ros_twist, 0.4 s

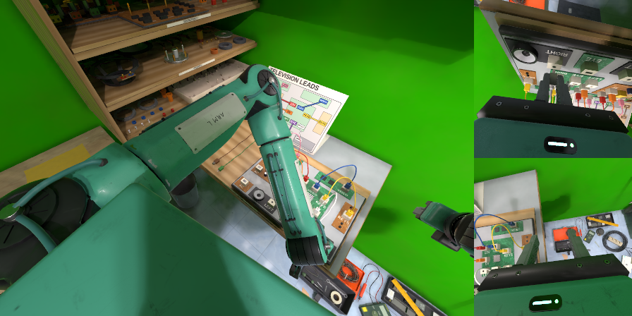R 537 -278 248, 63 -11 -77, -18 -98 0, 55. L 434 -54 87, 62 -12 -78, 19 98 0, 13. Base. Head 32 50. Camera 121 39 708, 54 34 -76, 53 -85 0

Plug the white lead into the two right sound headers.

right_twist: {linear: {x: 0.000, y: 0.000, z: 0.000}, angular: {x: 0.00, y: 0.00, z: 0.00}}
right_gripper: {position: 0.055}
left_twist: {linear: {x: -0.003, y: 0.001, z: -0.026}, angular: {x: 0.00, y: 0.00, z: 0.00}}
left_gripper: {position: 0.000}
cmd_vel: {linear: {x: 0.000, y: 0.000}, angular: {z: 0.000}}
head: {pan: 0.00, tilt: 0.00}
